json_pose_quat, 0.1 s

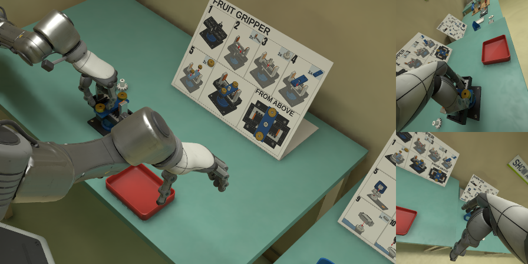R 471 -456 257, 0 0 -100, 100 0 0, 104, tips 9 -10 133, 25 112 135, 7 113 135, -11 113 131. L 448 -6 109, 0 2 -100, -81 59 1, 15, tips 15 -29 134, 16 -73 136, 7 -47 72, -11 -45 64. Base. Camera 93 -1075 1132, 38 60 -70, 89 -45 9
{"right": {"position": [0.471, -0.456, 0.257], "rotation": [0.002, -0.707, -0.707, 0.000], "gripper": 0.104, "thumb": [0.009, -0.010, 0.133], "index": [0.025, 0.112, 0.135], "middle": [0.007, 0.113, 0.135], "ring": [-0.011, 0.113, 0.131]}, "left": {"position": [0.448, -0.006, 0.109], "rotation": [0.007, -0.453, 0.892, 0.009], "gripper": 0.015, "thumb": [0.015, -0.029, 0.134], "index": [0.016, -0.073, 0.136], "middle": [0.007, -0.047, 0.072], "ring": [-0.011, -0.045, 0.064]}, "base": [0.000, 0.000, 0.000]}

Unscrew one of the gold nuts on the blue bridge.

{"right": {"position": [0.471, -0.457, 0.257], "rotation": [0.003, -0.707, -0.707, 0.000]}, "left": {"position": [0.449, -0.007, 0.110], "rotation": [-0.001, -0.224, 0.975, 0.003], "gripper": 0.016, "thumb": [0.015, -0.028, 0.135], "index": [0.016, -0.072, 0.136], "middle": [0.007, -0.047, 0.075], "ring": [-0.011, -0.044, 0.070]}}
